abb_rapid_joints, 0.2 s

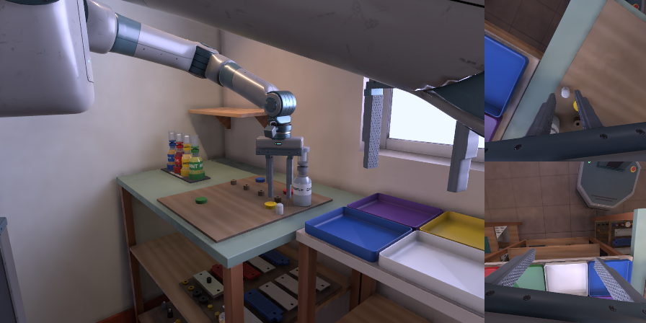R joints 54 51 -47 115 -105 111 -128, 541 -326 251, 0 0 -100, 0 100 0, 128. L joints 81 25 -110 94 79 -67 122, 592 112 74, 0 0 -100, -76 65 0, 41. Torso joints 833. Base. Camera 133 -619 374, 41 88 -23, 90 -43 -3
T_ROB_R: MoveAbsJ [54.4,50.9,-46.7,114.5,-104.9,111.0,-127.6], vmax, fine, tool0;
T_ROB_R: g_MoveTo 128.0;
T_ROB_L: MoveAbsJ [80.6,25.4,-109.9,94.0,78.5,-67.0,122.0], vmax, fine, tool0;
T_ROB_L: g_MoveTo 41.1;
Set_torso [833.3];
Set_base [0.0,0.0,0.0];

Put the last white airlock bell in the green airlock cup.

T_ROB_L: MoveAbsJ [80.5,25.6,-109.9,94.0,78.5,-66.9,121.8], vmax, fine, tool0;
